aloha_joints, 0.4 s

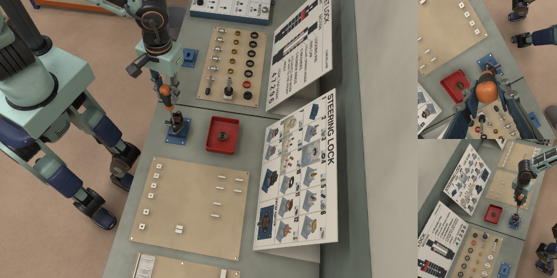R joints 16 15 47 117 -14 53 -56, 391 170 1052, 0 0 -100, -100 -7 0, 31. Torso joints 398. Base. Camera 762 -244 1768, -24 42 -87, 87 50 0
[0.282, 0.264, 0.815, 2.043, -0.239, 0.929, -0.980, 0.22, 0.398, 0.000, 0.000, 0.000]

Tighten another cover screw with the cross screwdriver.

[0.427, 0.315, 0.990, 2.042, -0.322, 0.945, -1.820, 0.16, 0.398, 0.000, 0.000, 0.000]
